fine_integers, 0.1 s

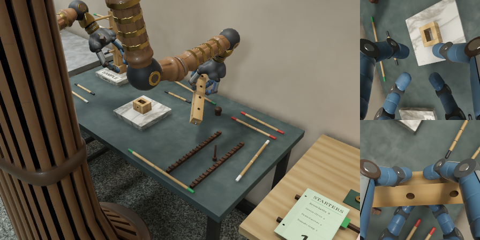R 584 -233 945, 7 46 -89, 94 -33 -10, 43, tips 0 -31 177, 28 -8 175, -5 32 176, -31 11 175. L 448 100 1016, 23 -51 -83, -96 -24 -12, 56, tips 0 40 178, 36 0 178, 0 -36 178, -36 0 178. Camera -573 -857 1657, 70 44 -56, 53 -84 1
58365,-23318,94454,-22667,-15606,-4650,4324,0,-3104,17651,2769,-759,17474,-521,3181,17575,-3147,1084,17530,44795,9951,101643,21583,-17425,7594,5588,0,3990,17790,3632,0,17760,0,-3558,17771,-3587,1,17771

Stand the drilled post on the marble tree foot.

57987,-22501,95520,-22963,-13832,-4728,2793,-200,-604,16251,12,1990,15558,1973,-23,15373,-69,-2040,15536,43341,10548,101231,19995,-18633,8055,6036,0,4001,17861,4025,0,17863,0,-3938,17882,-3942,2,17880
